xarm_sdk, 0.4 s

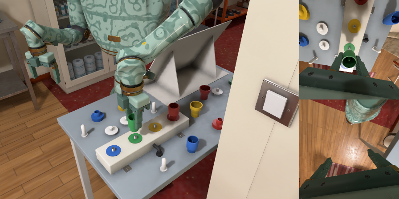R 332 -250 83, 0 0 -100, 0 100 0, 110. L 505 242 125, 0 0 -100, 52 85 0, 38. Base. Camera 1072 511 675, -75 -28 -60, -35 94 -1
right.set_servo_cartesian([331.7, -249.8, 83.3, -180.0, -0.1, -180.0])
right.set_gripper_position(850)
left.set_servo_cartesian([505.0, 241.8, 124.7, -180.0, 0.1, 148.4])
left.set_gripper_position(296)
base.move(0.0, 0.0, 0.0)

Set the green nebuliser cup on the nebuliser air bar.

right.set_servo_cartesian([331.9, -249.5, 83.7, -180.0, 0.0, -180.0])
left.set_servo_cartesian([504.8, 242.1, 120.3, -180.0, 0.3, 148.2])
left.set_gripper_position(219)
